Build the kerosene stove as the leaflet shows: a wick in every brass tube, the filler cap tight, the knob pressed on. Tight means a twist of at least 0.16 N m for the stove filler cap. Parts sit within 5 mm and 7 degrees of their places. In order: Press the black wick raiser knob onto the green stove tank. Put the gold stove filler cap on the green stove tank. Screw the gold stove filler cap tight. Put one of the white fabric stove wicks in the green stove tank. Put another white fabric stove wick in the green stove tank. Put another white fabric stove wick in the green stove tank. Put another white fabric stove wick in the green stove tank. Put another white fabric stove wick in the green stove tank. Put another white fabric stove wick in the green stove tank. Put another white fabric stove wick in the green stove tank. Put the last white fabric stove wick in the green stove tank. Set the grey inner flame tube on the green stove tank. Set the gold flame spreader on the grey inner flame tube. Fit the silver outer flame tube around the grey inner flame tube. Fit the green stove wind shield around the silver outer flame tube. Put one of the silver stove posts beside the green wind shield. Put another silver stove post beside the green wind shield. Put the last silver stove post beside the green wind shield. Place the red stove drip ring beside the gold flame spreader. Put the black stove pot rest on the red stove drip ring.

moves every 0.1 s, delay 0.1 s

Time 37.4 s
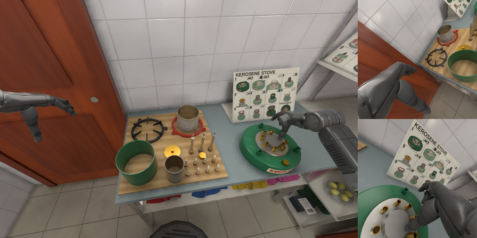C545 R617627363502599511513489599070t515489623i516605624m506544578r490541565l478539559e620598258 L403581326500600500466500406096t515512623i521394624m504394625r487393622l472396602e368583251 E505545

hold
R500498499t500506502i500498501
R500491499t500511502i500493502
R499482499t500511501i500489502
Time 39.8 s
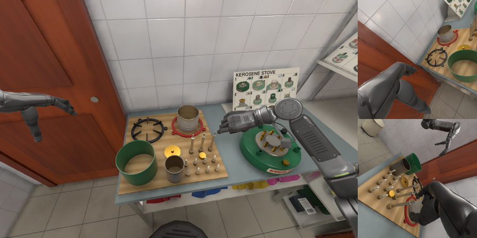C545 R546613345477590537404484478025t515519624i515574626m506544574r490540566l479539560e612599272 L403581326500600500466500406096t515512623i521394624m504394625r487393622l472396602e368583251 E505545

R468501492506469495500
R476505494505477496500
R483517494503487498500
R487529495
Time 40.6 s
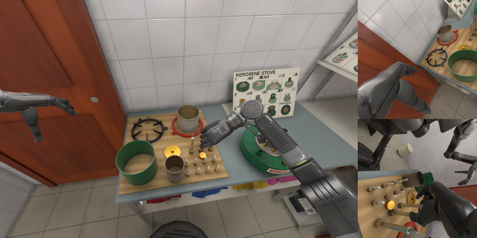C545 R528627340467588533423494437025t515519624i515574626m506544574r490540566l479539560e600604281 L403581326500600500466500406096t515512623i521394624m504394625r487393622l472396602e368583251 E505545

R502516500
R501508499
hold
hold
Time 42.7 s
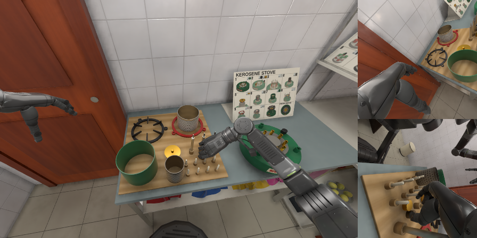C545 R529646340467588533423494437025t515519624i515574626m506544574r490540566l479539560e598610276 L403581326500600500466500406096t515512623i521394624m504394625r487393622l472396602e368583251 E505545

hold
hold
hold
R501507500
R501514500
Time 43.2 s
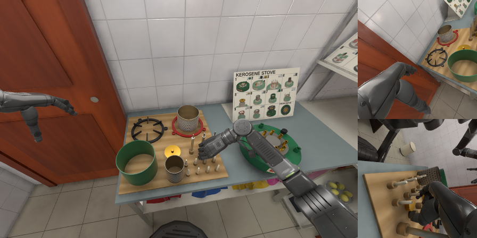C545 R529648340467588533423494437025t515519624i515574626m506544574r490540566l479539560e597610276 L403581326500600500466500406096t515512623i521394624m504394625r487393622l472396602e368583251 E505545

R500514500
Rt500503500i500497500
Rt500505500i500495500
Rt500505500i500494500
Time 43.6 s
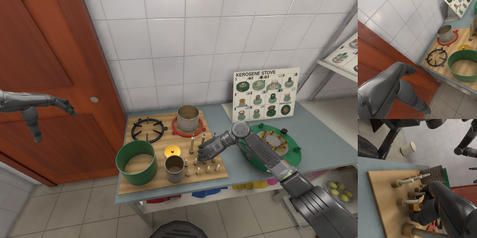C545 R529652340467588533423494437024t515519624i515574626m506544574r490540566l479539560e596612275 L403581326500600500466500406096t515512623i521394624m504394625r487393622l472396602e368583251 E505545

Rt500505500i500494500
Rt500499500i500499500
Rt500504499i500494499m500500499r500501499l500500499
Rt501510498i501490497m500500497r500500497l500500497
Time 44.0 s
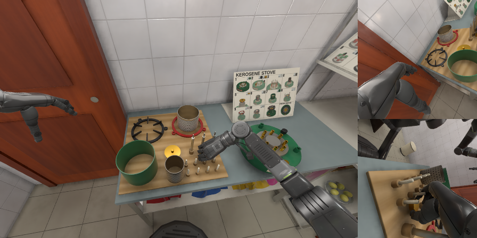C545 R529652340467588533423494437019t515523625i515570626m506544574r490540566l479539560e596612275 L403581326500600500466500406096t515512623i521394624m504394625r487393622l472396602e368583251 E505545

Rt501514497i501487496l501500497
R501498499m500500497r500500497
R501488499t501514497i502488497m500500497r500500497l501501498
R501476499i502488497m500500497r500500497l500500498
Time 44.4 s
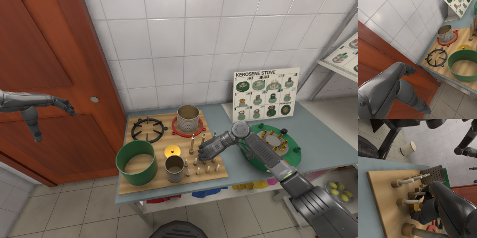C545 R529652340467588533423494437017t515524624i515568625m506544571r490540563l479539557e596612275 L403581326500600500466500406096t515512623i521394624m504394625r487393622l472396602e368583251 E505545

R501466500m500500497r500500497l500500498
R501462500m500500497r500500497l500500498
R501461500
R501460500m500500497r500501497l500501498
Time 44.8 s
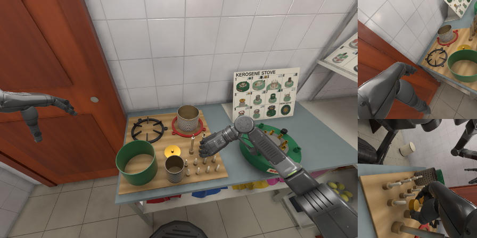C545 R529642340467588533423495437017t515524624i516568625m506544567r490540560l479540554e598609277 L403581326500600500466500406096t515512623i521394624m504394625r487393622l472396602e368583251 E505545

R502461499
R504462499m500500497l500501498
R511469498500502501500
R519478496500504501500m500501498r499501499l500501499e517489494
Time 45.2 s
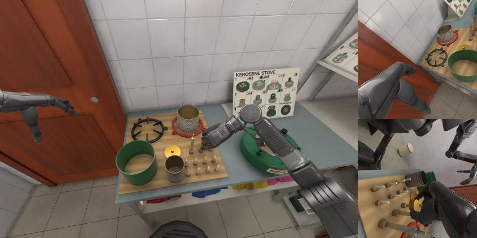C545 R529627340467588533423495437017t515524624i516568625m506544564r490541557l478541552e600604280 L403581326500600500466500406096t515512623i521394624m504394625r487393622l472396602e368583251 E505545

R534489492499510500500
R548496489499516500500
R561501486500520500500r500502499
R569502485500521500500
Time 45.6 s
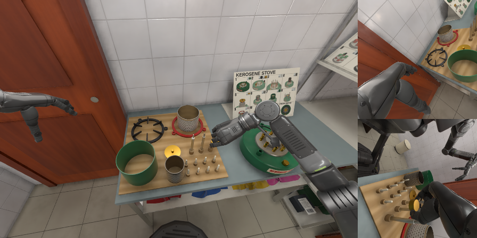C545 R540622338471589536416494446017t515524624i516568625m506545562r490541556l478542551e609601273 L403581326500600500466500406096t515512623i521394624m504394625r487393622l472396602e368583251 E505545

R571502484500522500500
R572502485500522500500
R572502485500522500500
R571502486500522500500
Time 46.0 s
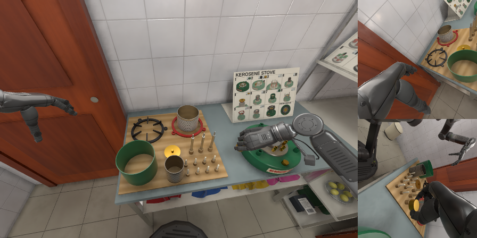C545 R567622333482588543404494472017t515524624i516568625m506545562r490543556l478542551e624595252 L403581326500600501466501406096t515512623i521394624m504394625r487393622l472396602e368583251 E505545

R570502486500522500500
R568502486500521500500
R564503487500520500500
R558503489500519499500
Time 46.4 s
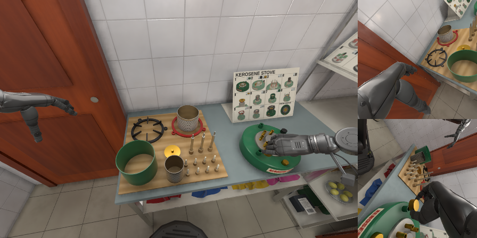C545 R594623328494588547400493501017t515524624i516568625m506545562r490543556l478542551e633581233 L403581327500600501466501406096t515512623i521394624m504394625r487393622l472396602e368583252 E505545

R545509491500515499500
R531514494499510499500e498502486
R516520497499505500500e498506495
R507522500
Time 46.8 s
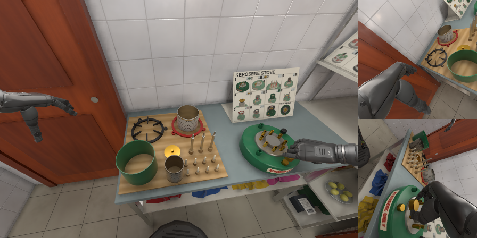C545 R612626324504588547402494520017t515524624i516568625m506545562r490543556l478542551e633576224 L403581327500600501466501406096t515512623i521394624m504394625r487393622l472396602e367583252 E505545

R501517500
hold
hold
hold
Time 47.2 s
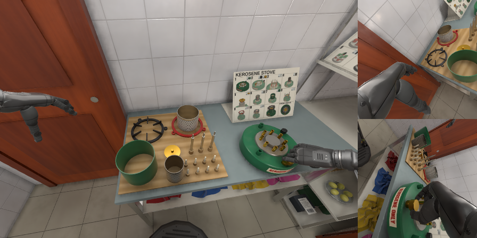C545 R614632324505588547403494522017t515524624i516568625m506545562r490543556l478542551e633578224 L403581326500600501466500406096t515512623i521394624m504394625r487393622l472396602e367583252 E505545

hold
hold
R499500502
hold
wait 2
